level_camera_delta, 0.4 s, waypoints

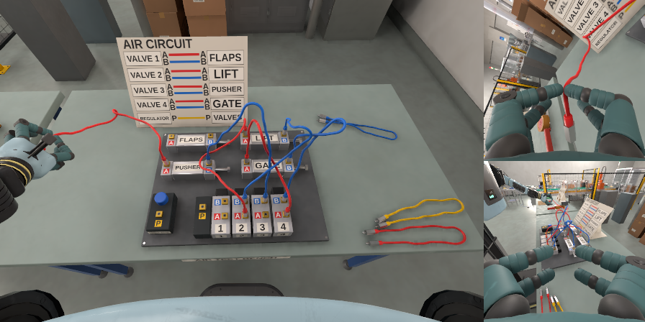R 460 296 248, -94 26 23, 23 0 97, 25, tips 19 -21 109, 19 21 109, -19 21 109, -19 -21 109. L -448 416 332, -22 41 88, 56 80 -24, 0, tips 19 7 109, 19 -9 111, -19 -28 131, -19 29 131. Base. Head 0 57. Camera 1479, 0 84 54, 100 0 0

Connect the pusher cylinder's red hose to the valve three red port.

R500500500500500500501t500500500i500501500m500501500r500499500 L479571487448496515499t500496497i500509494m500500500 B500500500 E499500
